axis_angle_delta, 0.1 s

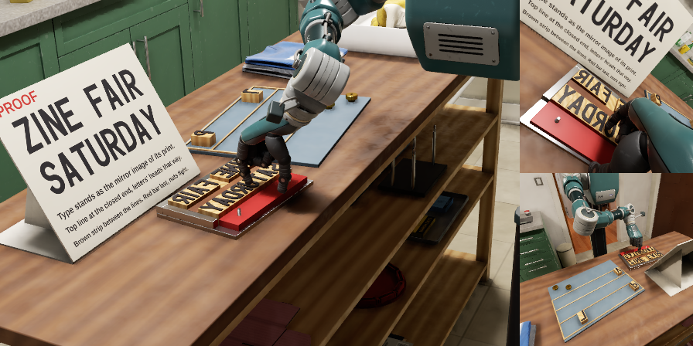R 359 91 49, 0 -1 -100, 100 -9 0, 34, tips 15 13 125, 15 81 125, 7 44 74, -10 41 66, -22 39 59. Base. Camera -291 1236 664, 45 -79 -41, -88 -48 -5

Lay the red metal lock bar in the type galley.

position: 0.0 0.0 1.2; rotation: 0.90 -0.43 0.02 0.8; gripper: 3.4; thumb: 0.0 0.0 -0.1; index: 0.0 -0.1 0.0; middle: 0.0 0.0 0.0; ring: 0.0 0.0 0.0; little: 0.0 0.0 0.0
base: 0.0 0.0 0.0
